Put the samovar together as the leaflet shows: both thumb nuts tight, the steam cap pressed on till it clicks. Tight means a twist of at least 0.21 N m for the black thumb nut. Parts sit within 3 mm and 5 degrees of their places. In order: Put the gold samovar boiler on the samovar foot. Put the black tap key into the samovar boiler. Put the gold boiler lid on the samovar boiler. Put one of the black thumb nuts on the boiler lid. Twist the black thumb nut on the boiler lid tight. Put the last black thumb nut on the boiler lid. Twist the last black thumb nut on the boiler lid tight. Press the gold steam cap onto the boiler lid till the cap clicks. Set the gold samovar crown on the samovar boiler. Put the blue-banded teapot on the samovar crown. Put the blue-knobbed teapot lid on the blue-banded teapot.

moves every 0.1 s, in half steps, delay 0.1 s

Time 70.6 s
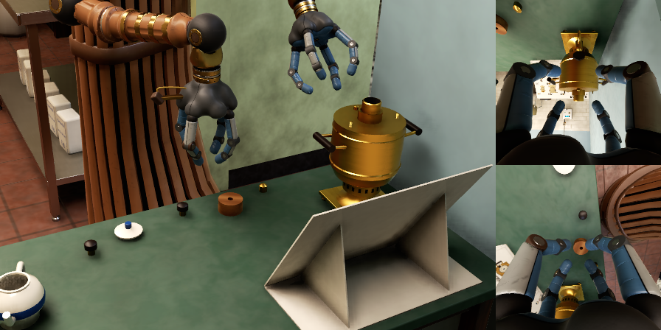C530 R486687598500600500550500587045t500468679i532500679m500532678r467500678e401618659 L560661655530568433544553573095t500557679i557500678m500443679r443500679e469614779

R454552498
R462560500
R471562500
R478550500
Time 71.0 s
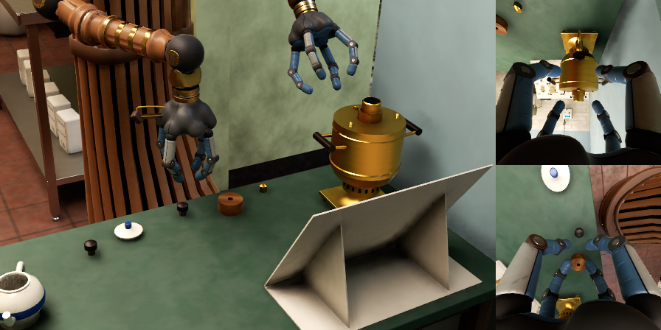C530 R476699598500600500551500586045t500468679i532500679m500532678r467500678e393616660 L560661655530568433544553573095t500557679i557500678m500443679r443500679e469614779

R484534501
R490518502
hold
hold
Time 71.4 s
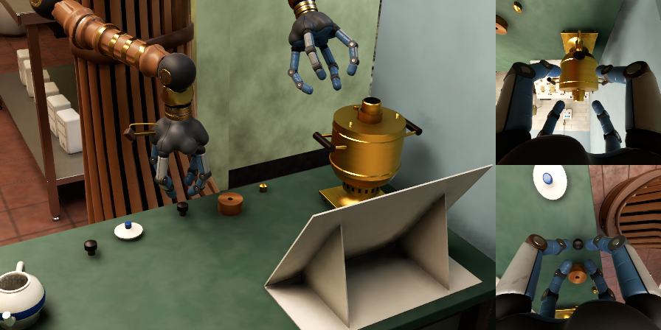C530 R472708598500600500551500586045t500468679i532500679m500532678r467500678e391616660 L560661655530568433544553573095t500557679i557500678m500443679r443500679e469614779

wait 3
R501498503
R503498504
hold
hold
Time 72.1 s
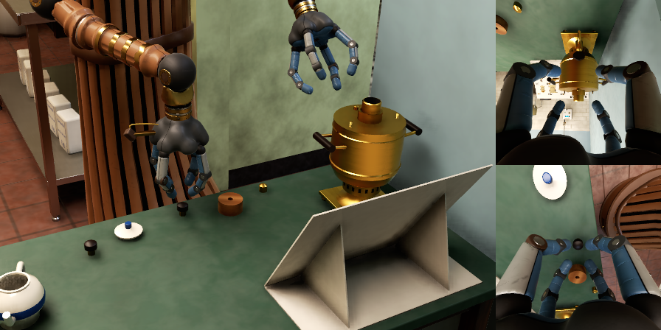C530 R472708598500600500551500586045t500468679i532500679m500532678r467500678e391616660 L560661655530568433544553573095t500557679i557500678m500443679r443500679e469614779

hold
Rt500510501
Rt500513498
Rt500523488
Rt500525483
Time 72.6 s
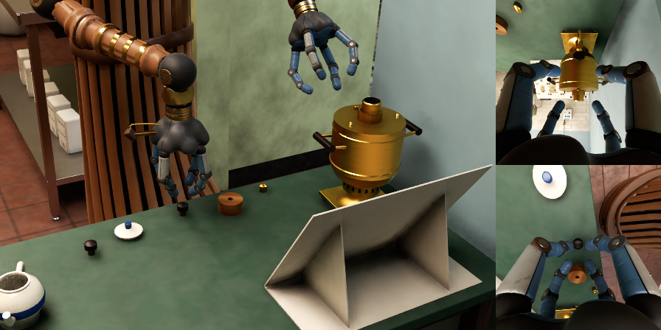C530 R472708598500600500551500586036t500476679i532500679m500532678r467500678e392616660 L560661655530568433544553573095t500557679i557500678m500443679r443500679e469614779

Rt500522484
Rt500517487
Rt500515488
Rt500513489
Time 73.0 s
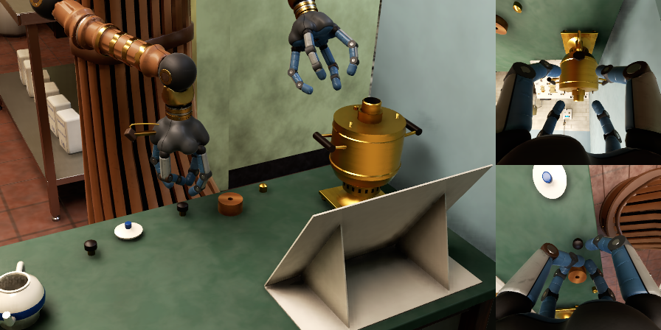C530 R472708598500600500551500586007t500505659i532500679m500532678r467500678e392616660 L560661655530568433544553573095t500557679i557500678m500443679r443500679e469614779

Rt500514482
Rt500514482
Rt500513482
Rt500509485
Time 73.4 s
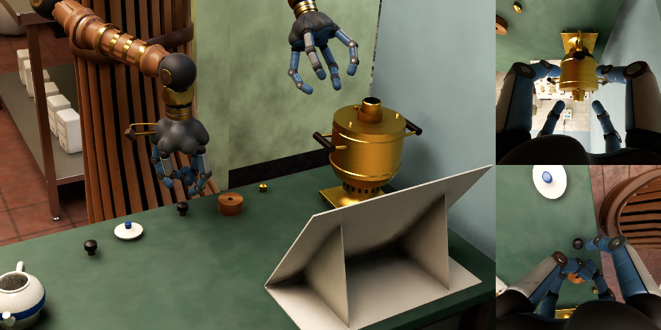C530 R472708598500600500551500586000t500524639i532500679m500532678r467500678e392616660 L560661655530568433544553573095t500557679i557500678m500443679r443500679e469614779

R499500502t500504492
R501508503t500502495
R502516501t500501496
R504526502499502502500
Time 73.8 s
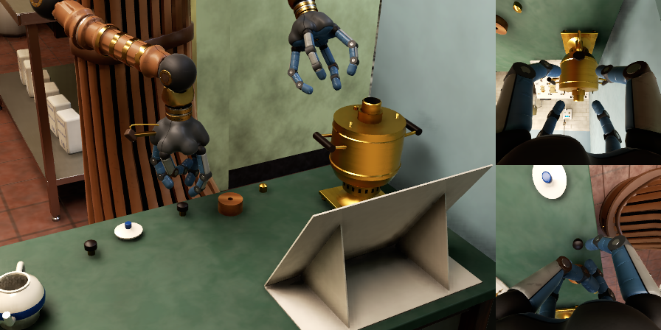C530 R472708598500600500551500586000t500533625i532500679m500532678r467500678e392616660 L560661655530568433544553573095t500557679i557500678m500443679r443500679e469614779

R504536502t500500497
R499540502
R497538501t500500499
R498530504
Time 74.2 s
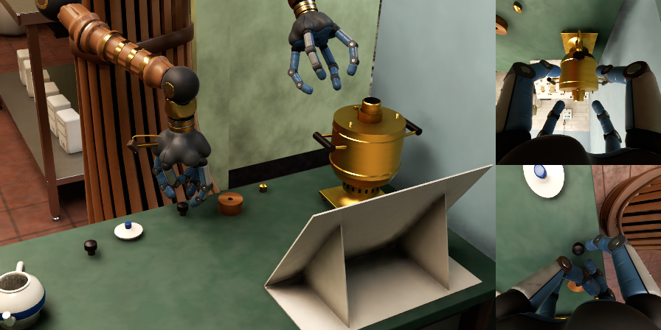C530 R473716598499600500551500586000t500533620i532500679m500532678r467500678e395617660 L561661655530568433544553573095t500557679i557500678m500443679r443500679e469614779

R500520504t500501501
hold
R499502502t500500501
hold
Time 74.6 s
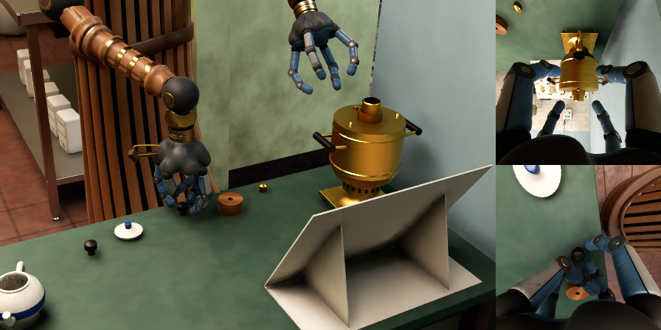C530 R473721598499600500551500586000t500534621i532500679m500532678r467500678e397617660 L560661655530568433544553573095t500557679i557500678m500443679r443500679e469614779

hold
R499496502t500500501
R499494502t500501502
hold
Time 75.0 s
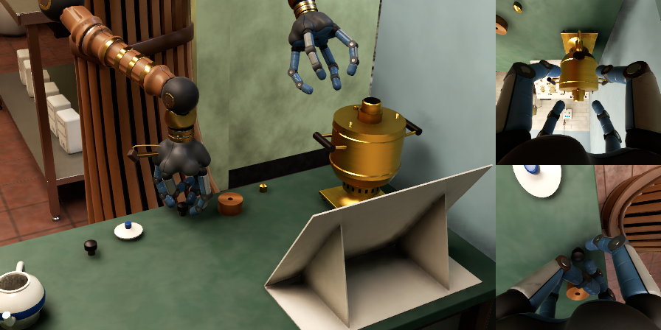C530 R473721598499600500551500586000t500534622i532500679m500532678r467500678e397617660 L560661655530568433544553573095t500557679i557500678m500443679r443500679e469614779

Rt500500499
hold
hold
Ri496500501r504500501
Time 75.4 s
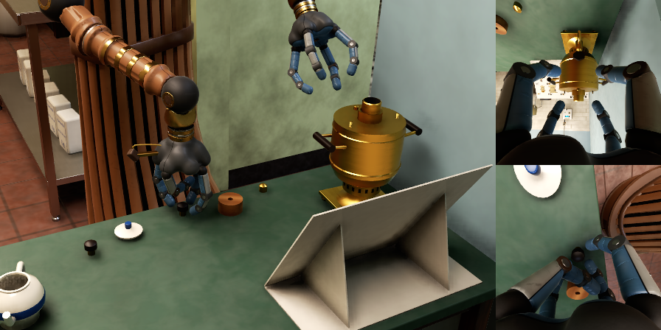C530 R473721598499600500551500586000t500535622i532500679m500532678r467500678e396617660 L560661655530568433544553573095t500557679i557500678m500443679r443500679e469614779

Rt500500501i496500500r504500500
Rt500500502i496500500r504500500
Rt500500501i496500500r504500500
Rt500500499i496500500r504500500
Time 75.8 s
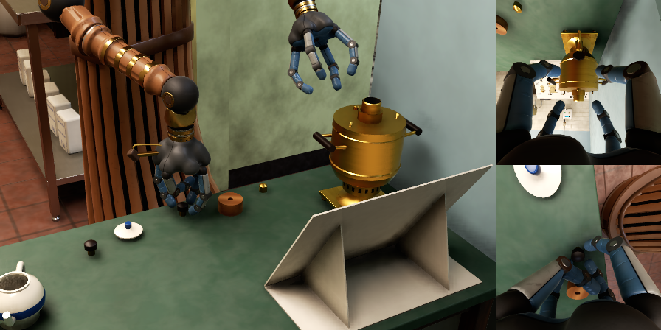C530 R473721598499600500551500586000t500534623i529500679m500532678r471500679e396617660 L560661655530568433544553573095t500557679i557500678m500443679r443500679e469614779

Ri496500500r504500500
Ri496500500r504500500
Ri496500500r504500500
Ri496500500r504500500
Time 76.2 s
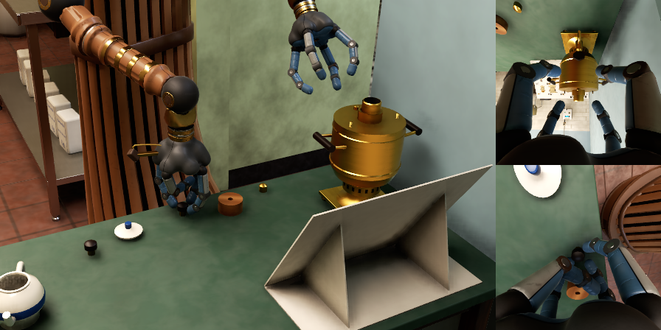C530 R473721598499600500551500586000t500534622i524500679m500532678r475500679e396617660 L560661655530568433544553573095t500557679i557500678m500443679r443500679e469614779

Rt500500498i496500500r504500500
Ri496500500r504500500
Rr504500500
R499496502i495501500
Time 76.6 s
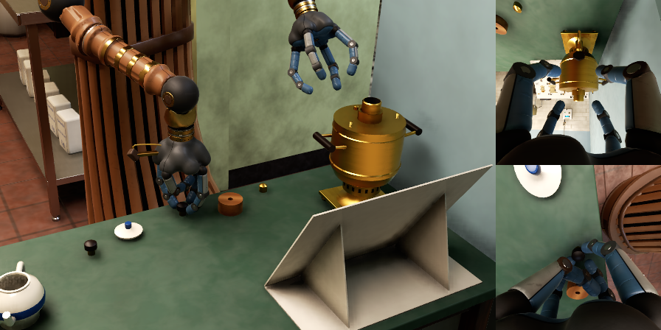C530 R473721598499600500551500586000t500534620i522500681m500532678r478500680e396617660 L560661655530568433544553573095t500557679i557500678m500443679r443500679e469614779

R499484502t500500501i494501498r505500499
R499466502t500500502i492501497r507500498
R501442503i491500496r509500496
R504426502
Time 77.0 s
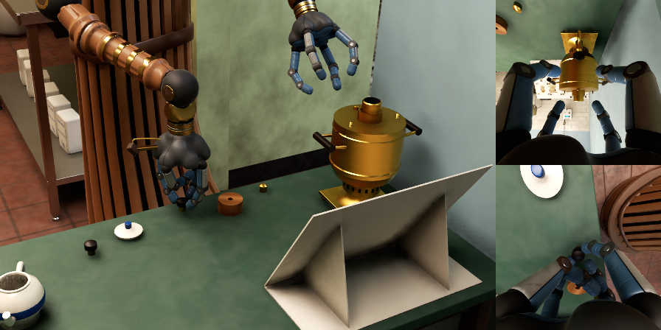C530 R473715598499600500551500586000t500535621i521501681m500532678r478500682e395617660 L561661655530568433544553573095t500557679i557500678m500443679r443500679e469614779

R513426502
R528432502
R546440502
R556448503
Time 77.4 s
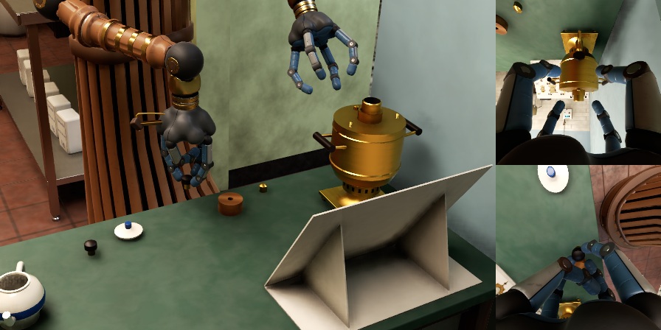C530 R477700598500600500551500586000t500535622i521500681m500532678r479500681e394616660 L560661655530568433544553573095t500557679i557500678m500443679r443500679e469614779

R560450504
R560448504
R562448505
R562448505
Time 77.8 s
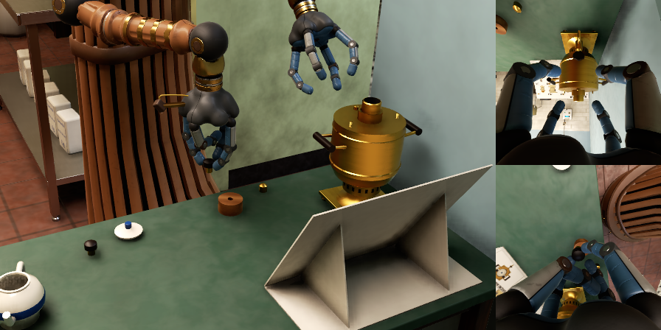C530 R490689598500600500551500586000t500535622i521500681m500532678r479500681e405619659 L561661655530568433544553573095t500557679i557500678m500443679r443500679e469614779

R562448505
R562450505
R560450504
R560448504
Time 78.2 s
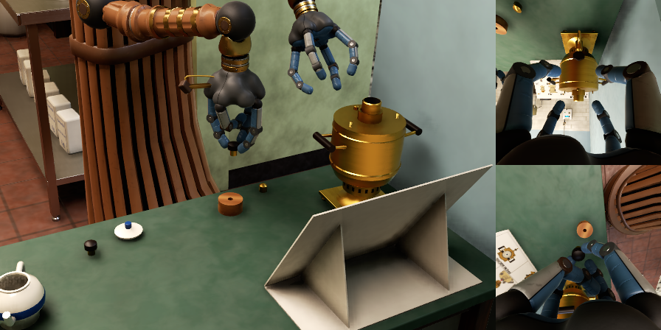C530 R504678599500600500551500586000t500534622i521500681m500532678r479500681e419620659 L561661655530568433544553573095t500557679i557500678m500443679r443500679e469614779

R560446504
R559448502
R559448502
R561448503
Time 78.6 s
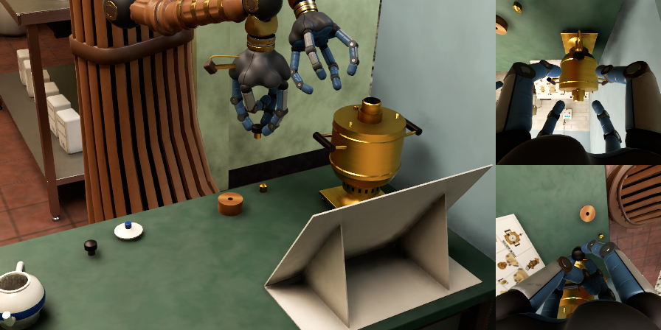C530 R518666599500600500551500586000t500535622i521500681m500532678r479500681e435620660 L561661655530568433544553573095t500557679i557500678m500443679r443500679e469614779

R561448503
R561448503e581482506
R561452503e581480508
R562456505
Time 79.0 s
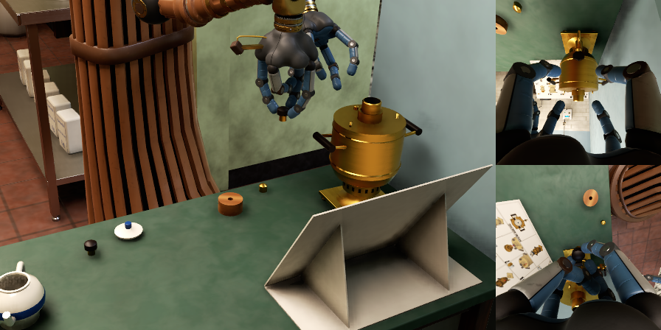C530 R532655599500600500551500586000t500534622i521500681m500532678r479500681e452617661 L561661655530568433544553573095t500557679i557500678m500443679r443500679e469614779

R565464512
R567472517
R570476520
R573480524
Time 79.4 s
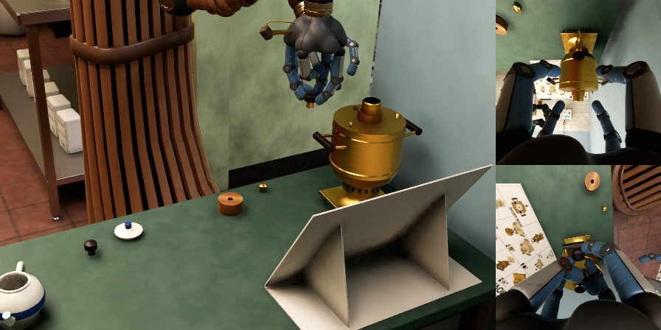C530 R547648602499600500551500586000t500535622i521500681m500532678r479500681e467612661 L561661655530568433544553573095t500557679i557500678m500443679r443500679e468614779

R571482523
R571482523
R572482521
R569484522e556464509
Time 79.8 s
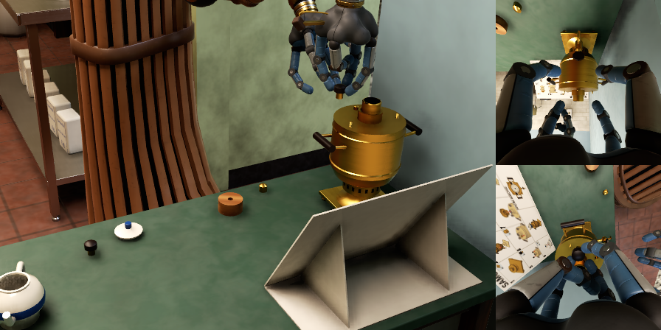C530 R563645606499600500551501586000t500534622i521500681m500532678r479500681e480606662 L561661655530568433544553573095t500557679i557500678m500443679r443500679e468614779

R568488524
R568492524
R572498521
R574502518
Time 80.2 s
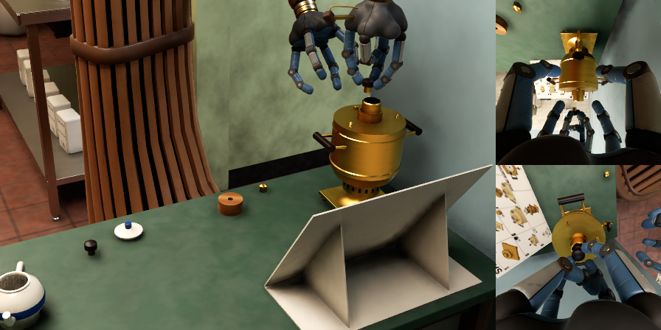C530 R579643611499600500551501586000t500535622i521500681m500532678r479500681e491598663 L561661655530568433544553573095t500557679i557500678m500443679r443500679e468614779

R570508516
R564514515
R548530512500500496500
R525544508
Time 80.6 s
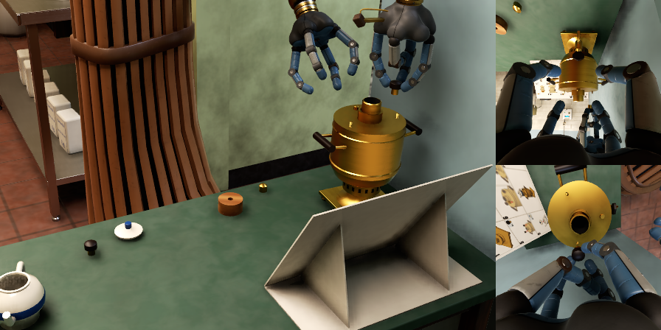C530 R595646615498600500551501586000t500535622i521500681m500532678r479500681e502588661 L561661655530568433544553573095t500557679i557500678m500443679r443500679e468614779

R507546503
R498538499
R494522499
hold
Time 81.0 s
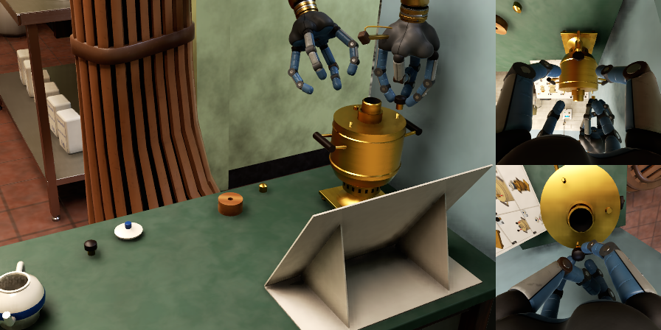C530 R597655615499600500552500586000t500535622i521500681m500532678r479500681e503587660 L561661655530568433544553573095t500557679i557500678m500443679r443500679e468613779

R497498501
hold
hold
hold
R495498497
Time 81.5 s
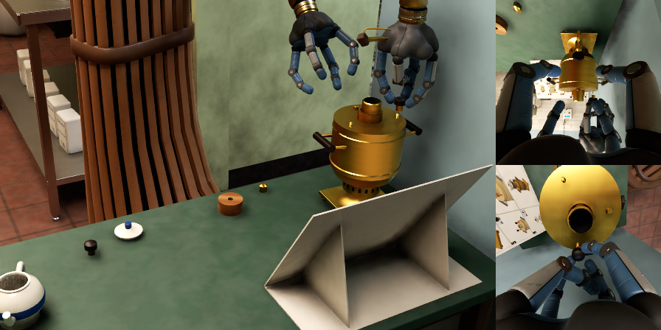C530 R597655615500600500551500586000t500535622i521500681m500532678r479500681e503587660 L561661655530568433544553573095t500557679i557500678m500443679r443500679e468614779

hold
hold
hold
R496498500
R495500497
